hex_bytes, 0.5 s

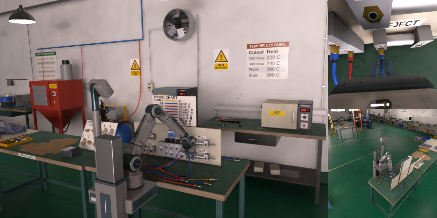R 198 739 2112, 25 87 44, 87 0 -49, 21. Base. Camera 1625, 0 16 99, 100 3 0

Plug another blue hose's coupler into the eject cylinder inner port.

7918077CA800800800E9D804800801
